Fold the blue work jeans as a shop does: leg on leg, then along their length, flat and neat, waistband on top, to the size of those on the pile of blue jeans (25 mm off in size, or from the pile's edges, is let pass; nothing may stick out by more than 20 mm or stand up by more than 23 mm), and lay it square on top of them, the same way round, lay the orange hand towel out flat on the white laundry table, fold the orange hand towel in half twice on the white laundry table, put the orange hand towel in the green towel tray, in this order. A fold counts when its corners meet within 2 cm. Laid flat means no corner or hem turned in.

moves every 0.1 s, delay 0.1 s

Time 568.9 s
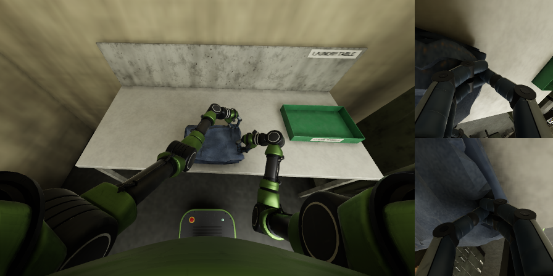C557 R546683350469595510583532455000t500499644i512503645m488502646e554653254 L547684393547588505583454532000t500502643i512497645m488497645e470621309 E500557

hold
R499501499
hold
hold
R499496500 L499494499
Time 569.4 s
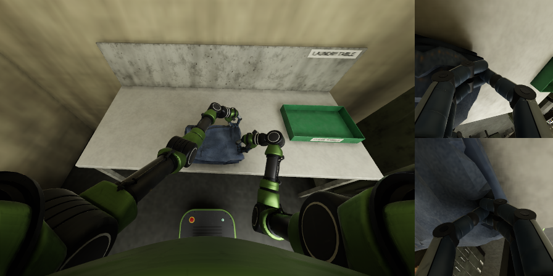C557 R546683350469595510583532455000t500499644i512503645m488502646e554653254 L547684394547588505583454532000t500502643i512497645m488497645e471618312 E500557

R499489500500500499500 L498488499
R499480501 L496480499
R500473501 L493474498
R503475503502499502500 L482474493503500499500
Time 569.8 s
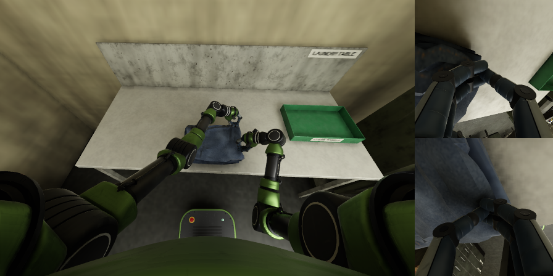C557 R546680351470595510583531455000t500499644i512503645m488502646e554653255 L546680394547588505583454532000t500502643i512497645m488497645e470620310 E500557

R507481505504497504500 L470476486505501499500
R511487506505496506500 L461480480507503500500
R513489507506495507500 L457481478507504500500
R513491507506495507500t500506497i500496498m500494497 L456482476507504500500
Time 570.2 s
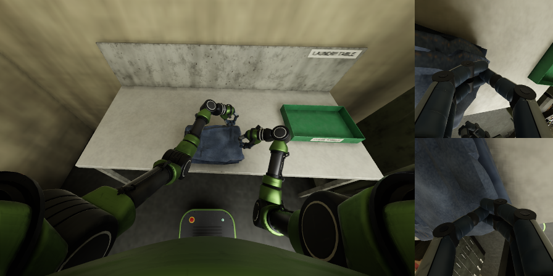C557 R548674352465593513583537459000t500499644i512503645m488502646e555652258 L538673391548587509583452528000t500502643i512497645m488497645e465629303 E500557

R513491507506495507500 L455483475507504500500
R512492508506496507500 L454484475507503500500
R512492508505496507500t500507496i500494497m500493496 L453486477506503500500
R510493511504498506500t500508496 L451490482504502501500
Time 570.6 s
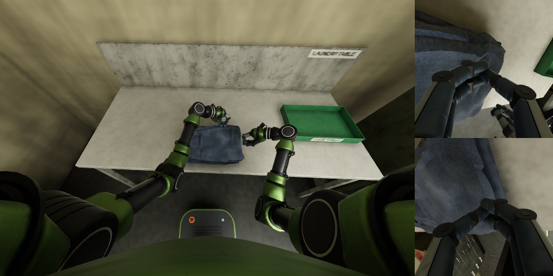C557 R552671355457589517582546466000t500498644i512504645m488502646e558652261 L523667384548586515584450521000t500502643i512497645m488497645e456639293 E500557

R509494513503499506500m500492496 L450495486
R507495515503500506500t500509495i500493497m500491496 L450498488500501502500
R507495516503500506500 L450500489500500502500
R507496516502500505500 L449500490500500503500
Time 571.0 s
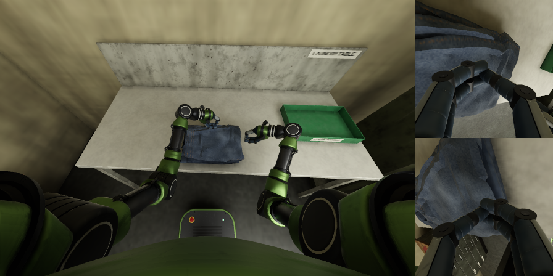C557 R555669360451585520579553469000t500499643i512504645m488502646e561650265 L507666379547587516585450519000t500502643i512497645m488497645e449644286 E500557

R507497516502500505500t500509495 L450501490
R505497514502500505500 L454500491500500502500
R504497513502500505500 L460501491
R503497510 L469501493500499502500
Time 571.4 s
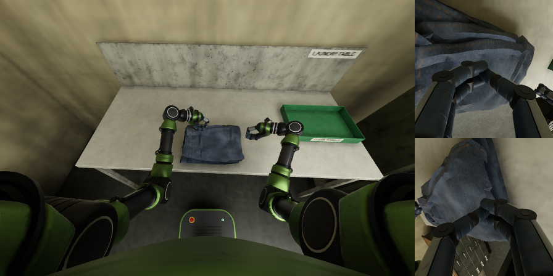C557 R558668365446581521576558470000t500499643i512504645m488502646e563649270 L491666377545588517586452519000t500502643i512497645m488497645e444646282 E500557

R502498507501501502500 L476501495
L486500497
L492500498
hold
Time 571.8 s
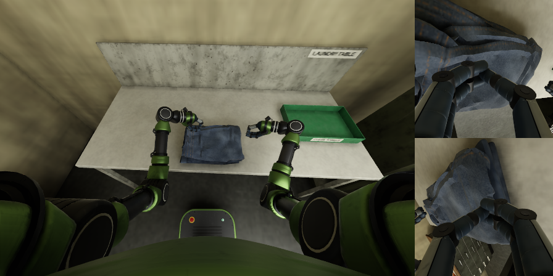C557 R558668368444580522574560470000t500499643i512504645m488502646e565648272 L484666375544588517586453520000t500502643i512497645m488497645e442647280 E500557

hold
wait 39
R493499499500499500500 L501501497499500501500
R486499498500498499500 L502503495498500501500
R475499497501497498500 L504505492496500503500
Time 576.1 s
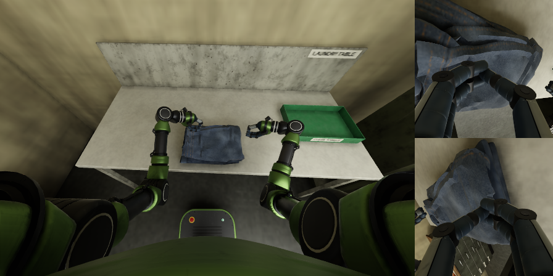C557 R558668368444580522574561470000t500499643i512504645m488502646e565648272 L484666375544588517586454520000t500502643i512497645m488497645e441647280 E500557

R467498495501496497500 L505507490496500503500
R462497494501496497500 L507508488495500504500
R460497494500496496500 L508509487495500504500
R459498494500496496500 L509509487494500505500
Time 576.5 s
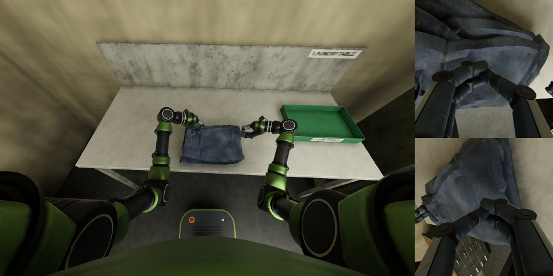C557 R549667367445581521577559474000t500499643i512504645m488502646e561649270 L485669373541590513588458522000t500502643i512497645m488497645e442647279 E500557

R458498495500496496500 L509509487495500505500
R458501496498499496500 L507509488496500504500
R458504497495502496500 L506510490497500502500
R459506497493506496500 L505510491
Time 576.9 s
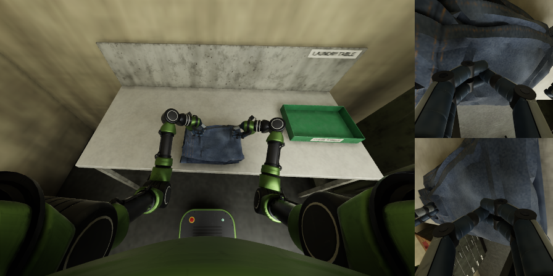C557 R536667366448584518580555476000t500499643i512504645m488502646e557650269 L488672369536593508590464524000t500502643i512497645m488497645e444647278 E500557

R460507498491509495500 L503510492
R461509498490510495500 L502510493
R462510498490510495500 L501510493
R469518498493508496500 L501513495
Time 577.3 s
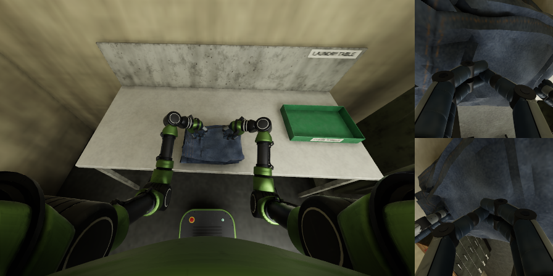C557 R523670365454588514581547465000t500499643i512504645m488502646e553650267 L489675366535593506590465525000t500502643i512497645m488497645e444648276 E500557

R478526497496505498500 L501515497
R487528498 L501516498
R493524498 L501513498
R497515499500500500500t500511495m500490496 L500509498
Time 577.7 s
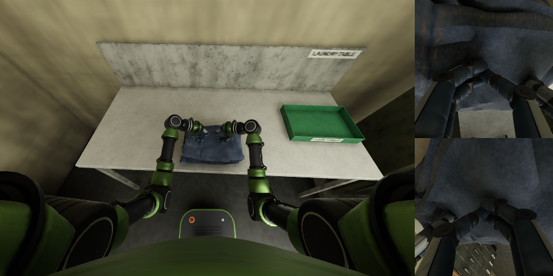C557 R514677365458590510579542456000t500499643i512504645m488502646e551651265 L490680365535593506590465525000t500502643i512497645m488497645e444649274 E500557

L500504499
hold
Ri500493497m500490495
R500501499
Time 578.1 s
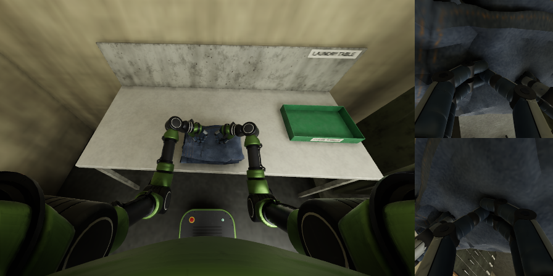C557 R514681365458590510579542456000t500499644i512504645m488502646e551651265 L490682365535593506590465525000t500502643i512497645m488497645e444649274 E500557

hold
hold
hold
hold
L501500499
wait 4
R500501499
R500502499
hold
hold
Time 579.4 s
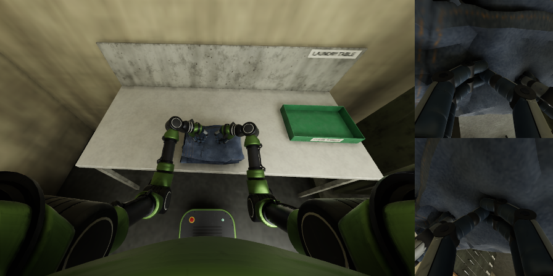C557 R514681365458590510579542456000t500499644i512504645m488502646e551651265 L490682365535593506590465525000t500502643i512497645m488497645e444649274 E500557

hold
R500502499
hold
Ri500493497
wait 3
R500502498
L500501499
hold
R500502499
hold
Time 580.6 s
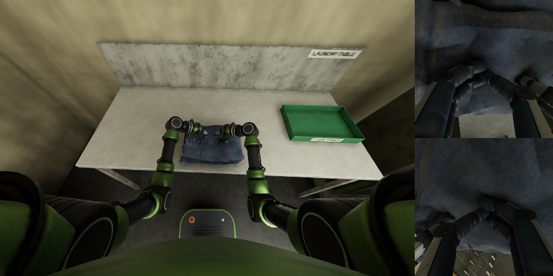C557 R514681365458590511579542456000t500499644i512503645m488502646e551651265 L490683365535593506590465525000t500502643i512497645m488497645e444649274 E500557

hold
L500501500
L497501500
R500502499 L493500500
L488500499
L485500499
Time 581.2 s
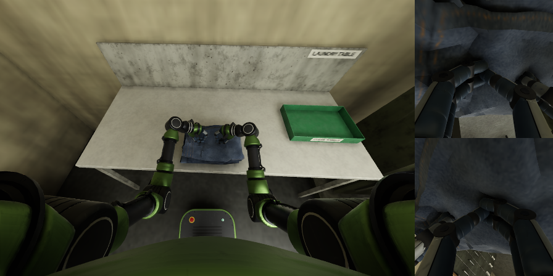C557 R514682365458590511579542456000t500499644i512503645m488502646e551651265 L489683365535593506590465525000t500502643i512497645m488497645e444649274 E500557

L483501499
L483501500
L483501500
L483500500
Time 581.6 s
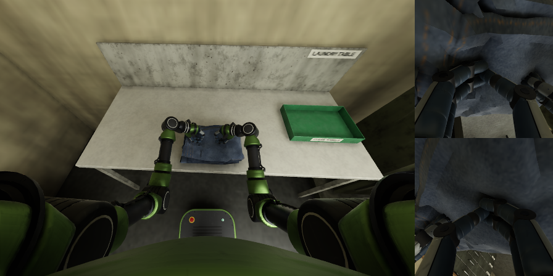C557 R514682365458590511579542456000t500499644i512503645m488502646e551651265 L484683365535593506590464525000t500502643i512497645m488497645e443649274 E500557

L484500500
L484501499
L484501499
L484501499
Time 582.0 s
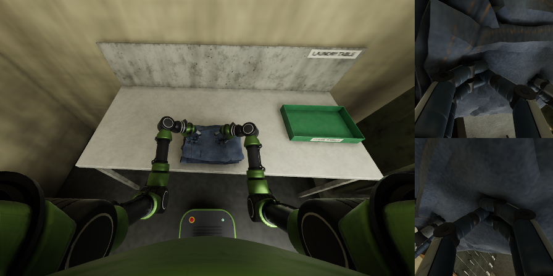C557 R513682365458590511579542456000t500499644i512503645m488501646e551651265 L479683366535593506590464525000t500502643i512498645m488497645e441649274 E500557

L483500500
R501503499 L483500500
L483501500
R501502499 L483501500
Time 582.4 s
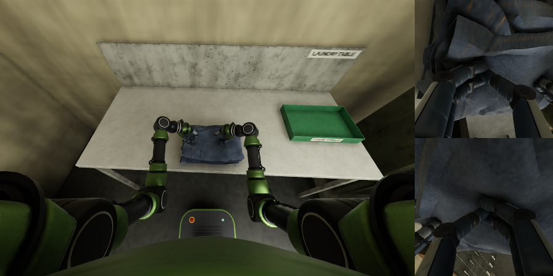C557 R513682365458590511579542456000t500499644i512503645m488501646e551651265 L474683366535593506590464525000t500502643i512498645m488497645e440649274 E500557

L483501499
R501502499 L483500500
L483501500
L483501500
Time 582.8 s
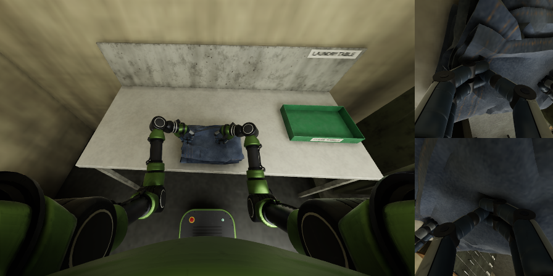C557 R513682365458590511579542456000t500499644i512502645m488501646e551651265 L469683366535593506590464525000t500503644i512499644m488498645e439649274 E500557

L483501500
R501502499 L483501500
L483501499
R501503499 L483501499
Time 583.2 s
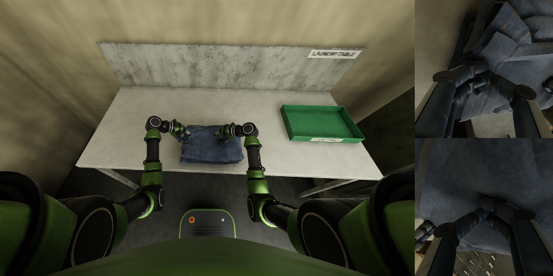C557 R513682365458590511579542456000t500499644i512502645m488501646e551651265 L464683366535593506590464525000t500503644i512499644m488498645e437649274 E500557

L483500500
L484500500
L487500500
L492500499
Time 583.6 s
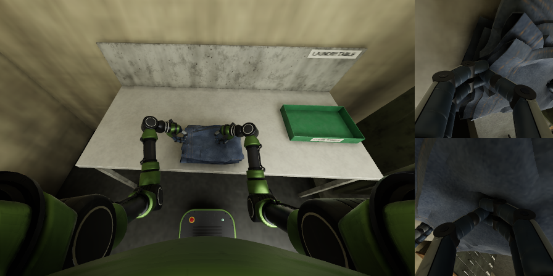C557 R514682365458590511579542456000t500499644i512502645m488501646e551651265 L458683366535593506590464525000t500502643i512498645m488497645e436649275 E500557

hold
hold
hold
L499496500
L497492500
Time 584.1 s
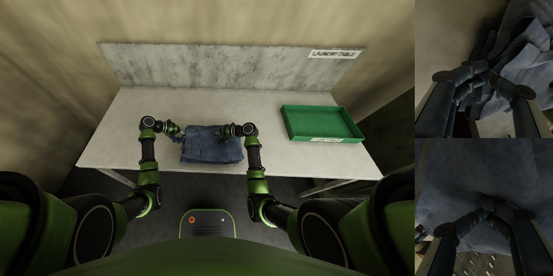C557 R514682365458590511579542456000t500499644i512502645m488501646e551651265 L456683366535593506590464525000t500502643i512497645m488497645e435649275 E500557

L494486500
L492482499501499500500
L490478500502500497500
L489477500503501492500
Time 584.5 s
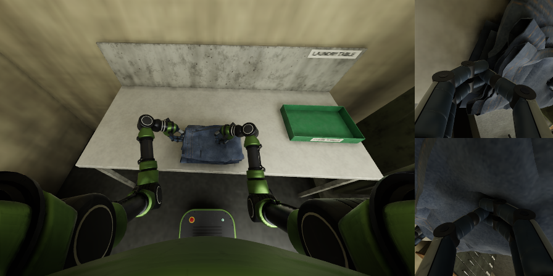C557 R514682365458590511579542456000t500499644i512502645m488501646e551651265 L455680366535593506590464525000t500502643i512497645m488497645e435648276 E500557

L488479499505503487500
L488482499506504484500
L489485499506505484500
L491486499505504486500
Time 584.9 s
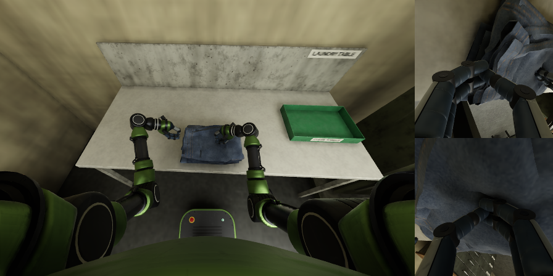C557 R514682365458590511579542456000t500499644i512502645m488501646e551651265 L451673366546588510586453521000t500502643i512497645m488497645e432648276 E500557

L494489499504503488500
L496492499503502491500
L498495499
L499497500501501498500
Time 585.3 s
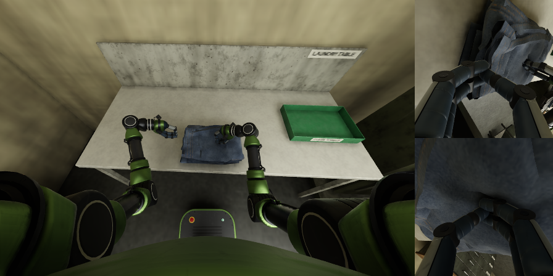C557 R514682365458590511579542456000t500499644i512502645m488501646e551651265 L449669366559580512579440515000t500502643i512497645m488497645e430647277 E500557

hold
hold
L500500499
hold
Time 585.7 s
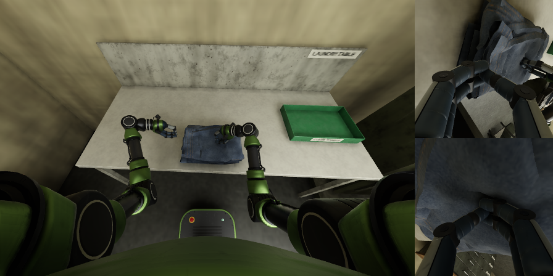C557 R514682365458590511579542456000t500499644i512502645m488501646e551651265 L449669366560579512578439514000t500502643i512497645m488497645e429647278 E500557

hold
L507499502500500501500
L515499506500500503500
L525499512500501505500
L533500517499501507500
L537501520499501508500
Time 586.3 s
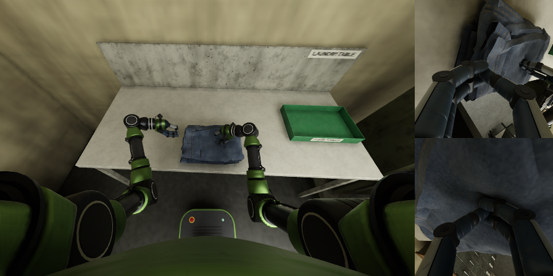C557 R514682365458590511579542456000t500499644i512502645m488501646e551651265 L452669368558580512579441514000t500502643i512497645m488497645e431647279 E500557

L539501521499501508500
L540501519499500508500
L541502515498499508500
L542505510497497508500
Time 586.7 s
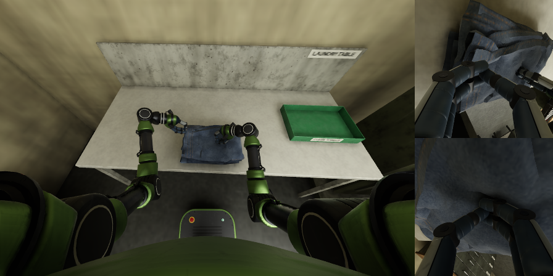C557 R514682365458590511579542456000t500499644i512502645m488501646e551651265 L464669375551586510585448513000t500502643i512497645m488497645e434645284 E500557

L543507507497495509500
L543509505496494509500
L542511505496494509500
L536518504496495507500
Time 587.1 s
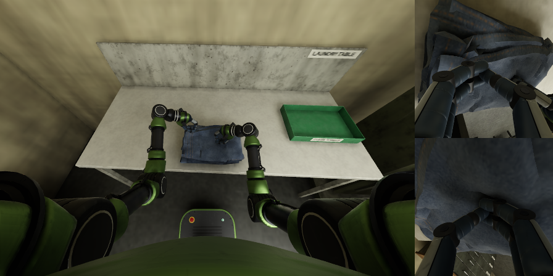C557 R514682365458590511579542456000t500499644i512502645m488501646e551651265 L478672378542591508589458519000t500502643i512497645m488497645e440644286 E500557

L528525503
L518527502499498502500
L511524501
L505516500
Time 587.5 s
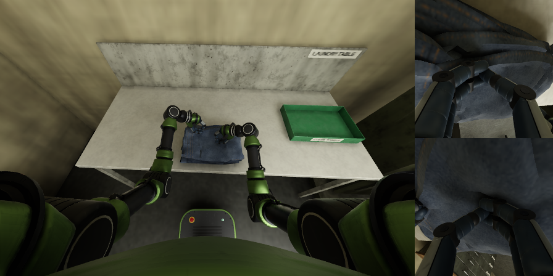C557 R513682365458590511579542456000t500499644i512502645m488501646e551651265 L487679379536593506590464524000t500502643i512497645m488497645e444644287 E500557

hold
L501503499
hold
hold
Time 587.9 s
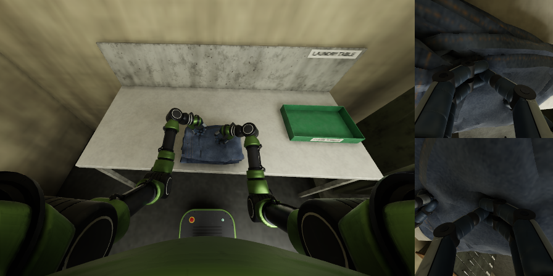C557 R514682365458590511579542456000t500499644i512502645m488501646e551651265 L489683379535593507590464525000t500502643i512497645m488497645e445644287 E500557

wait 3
L500501500
hold
L500502500
hold
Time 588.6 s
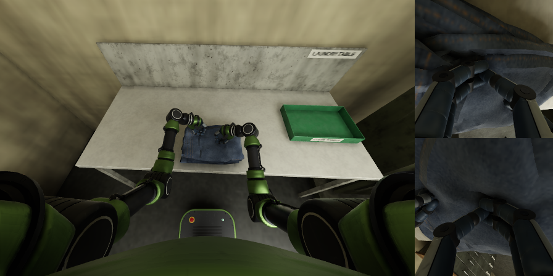C557 R514682365458590511579542456000t500499644i512502645m488501646e551651265 L489683379535593507590464525000t500502643i512497645m488497645e445644287 E500557

hold
L501501499
L501502499
L500502499
L496502499
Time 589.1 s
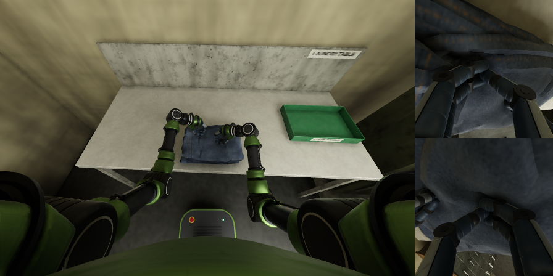C557 R514682365458590511579542456000t500499644i512502645m488501646e551651265 L489684379535593507590464525000t500502643i512497645m488497645e445644287 E500557

L493501499
L490501498
L488501498
L487502498
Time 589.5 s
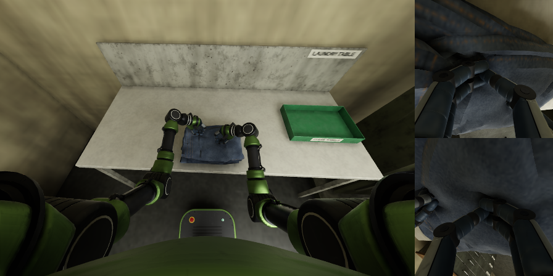C557 R513682365458590511579542456000t500499644i512502645m488501646e551651265 L487684379535593507590464525000t500502643i512498645m488497645e444644286 E500557

L486502498
L486502498
L487501498
L487502498
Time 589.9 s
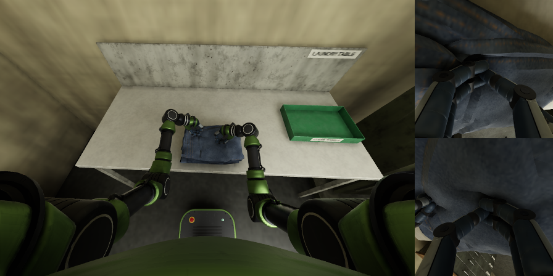C557 R513682365458590511579542456000t500499644i512502645m488501646e551651265 L483684379536593507590464525000t500502643i512498645m488498645e443644286 E500557

L487502498
L486502498
L486501498
L486502498
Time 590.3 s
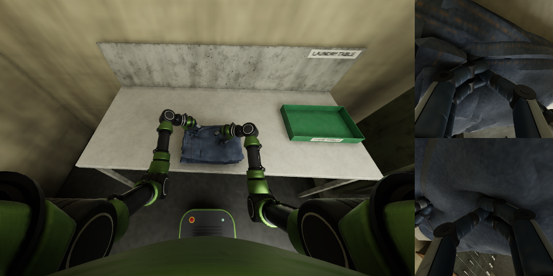C557 R513682365458590511579542456000t500499644i512502645m488501646e551651265 L479684379536593507590464525000t500502643i512498645m488498645e442644286 E500557

L486502499
L486502500
L485502501
L485502502
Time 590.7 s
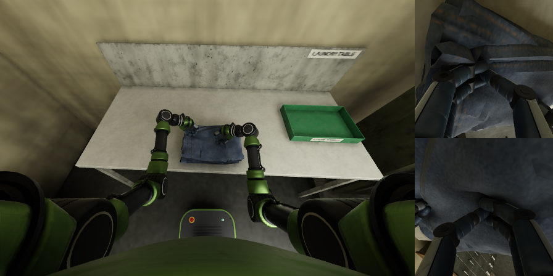C557 R513682365458590511579542456000t500499644i512502645m488501646e551651265 L475684379536593507590464525000t500503644i512498645m488499644e440644286 E500557

L484502502
L484502503
L484502503
L484502503
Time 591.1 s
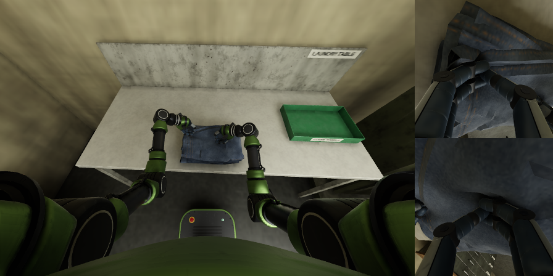C557 R513682365458590511579542456000t500499644i512502645m488501646e551651265 L471684380536593507590464525000t500503644i512499644m488500644e439644287 E500557

L483502503
L483502503
L483502503
R501503499 L483502503
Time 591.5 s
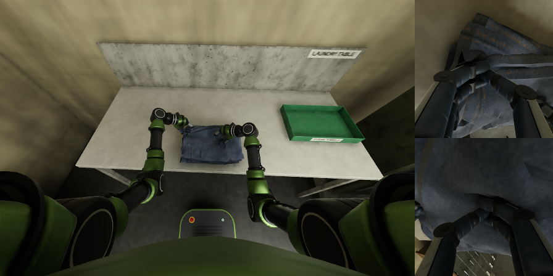C557 R513682366458590511579542456000t500499644i512502645m488501646e550651265 L467684381536593507590464525000t500503644i512500644m488500644e437643288 E500557

L483502503
L483503503
L484503503
L484502503
